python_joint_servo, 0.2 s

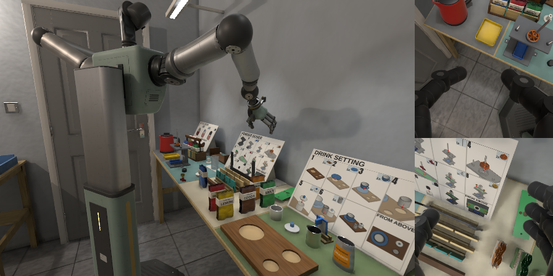R joints 69 120 -86 133 -34 -17 -163, 402 -533 1157, 65 -11 -75, -17 -98 0, 92, tips 0 -58 145, 23 52 147, 0 52 147, -23 52 147. L joints 40 135 -38 138 -29 17 -154, 414 421 1322, 62 -17 -77, -25 -97 1, 36, tips 0 28 145, 23 -102 129, 0 -26 147, -23 -100 132. Torso joints 907. Base. Camera -625 -772 1296, 86 47 -19, 48 -88 -1
right.servo_j([1.208, 2.089, -1.493, 2.319, -0.593, -0.289, -2.846])
right.gripper.move(0.092)
right.move_thumb(0.000, -0.058, 0.145)
right.move_index(0.023, 0.052, 0.147)
right.move_middle(0.000, 0.052, 0.147)
right.move_ring(-0.023, 0.052, 0.147)
left.servo_j([0.702, 2.362, -0.668, 2.407, -0.509, 0.303, -2.686])
left.gripper.move(0.036)
left.move_thumb(0.000, 0.028, 0.145)
left.move_index(0.023, -0.102, 0.129)
left.move_middle(0.000, -0.026, 0.147)
left.move_ring(-0.023, -0.100, 0.132)
torso.move(0.907)
base.move(0.000, 0.000, 0.000)

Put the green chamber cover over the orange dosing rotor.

right.servo_j([1.172, 2.024, -1.674, 2.229, -0.392, -0.419, -2.867])
right.gripper.move(0.081)
right.move_thumb(0.000, -0.050, 0.145)
right.move_index(0.023, 0.048, 0.147)
right.move_middle(0.000, 0.047, 0.147)
right.move_ring(-0.023, 0.047, 0.146)
left.servo_j([0.701, 2.362, -0.667, 2.407, -0.509, 0.303, -2.686])
left.move_index(0.023, -0.103, 0.129)
left.move_ring(-0.023, -0.103, 0.129)
